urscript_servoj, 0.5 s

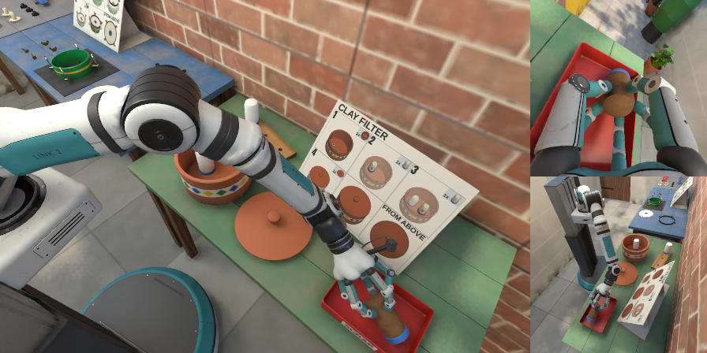R joints 57 70 74 -94 45 -117, 314 -710 85, -34 -77 -54, -81 53 -25, 45, tips 0 -30 146, 28 -9 146, 18 25 145, -18 26 146, -30 -8 147. Torso joints 755. Base. Camera 14 -578 805, 55 29 -78, 47 -89 0
servoj([0.9906, 1.2226, 1.2837, -1.6375, 0.7820, -2.0449])
rq_move(182)
set_thumb([0.000, -0.030, 0.146])
set_index([0.028, -0.009, 0.146])
set_middle([0.018, 0.025, 0.145])
set_ring([-0.018, 0.026, 0.146])
set_little([-0.030, -0.008, 0.147])
set_torso([0.755])
set_base([0.000, 0.000, 0.0000])

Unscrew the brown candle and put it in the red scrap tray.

servoj([0.9895, 1.2424, 1.2735, -1.6487, 0.7831, -2.0296])
rq_move(179)
set_thumb([0.000, -0.031, 0.146])
set_index([0.029, -0.009, 0.147])
set_ring([-0.018, 0.026, 0.147])
